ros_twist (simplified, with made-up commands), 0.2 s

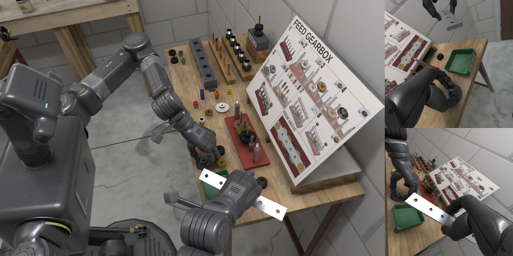R 508 -107 138, 25 28 -93, 62 69 37, 26, tips 15 25 124, 24 66 125, 6 67 125, -10 43 56, -22 42 51. L 439 88 27, 0 0 -100, -82 57 0, 30, tips 15 -24 125, 24 -69 125, 6 -70 125, -10 -41 64, -21 -38 58. Base. Camera 404 -448 782, 2 67 -74, 98 -14 -10

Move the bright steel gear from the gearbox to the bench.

right_twist: {linear: {x: 0.000, y: 0.000, z: 0.000}, angular: {x: 0.00, y: 0.00, z: 0.00}}
right_gripper: {position: 0.011}
right_thumb: {thumb_x: 0.000, thumb_y: 0.000, thumb_z: 0.000}
right_index: {index_x: 0.000, index_y: 0.000, index_z: 0.000}
right_middle: {middle_x: 0.000, middle_y: 0.000, middle_z: 0.000}
right_ring: {ring_x: 0.000, ring_y: 0.000, ring_z: 0.000}
right_little: {little_x: 0.000, little_y: 0.000, little_z: 0.000}
left_twist: {linear: {x: -0.001, y: 0.000, z: 0.043}, angular: {x: 0.00, y: 0.00, z: 0.00}}
left_gripper: {position: 0.030}
left_thumb: {thumb_x: 0.000, thumb_y: 0.000, thumb_z: 0.000}
left_index: {index_x: 0.000, index_y: 0.000, index_z: 0.000}
left_middle: {middle_x: 0.000, middle_y: 0.000, middle_z: 0.000}
left_ring: {ring_x: 0.000, ring_y: 0.007, ring_z: 0.008}
left_little: {little_x: -0.001, little_y: -0.005, little_z: 0.005}
cmd_vel: {linear: {x: 0.000, y: 0.000}, angular: {z: 0.00}}
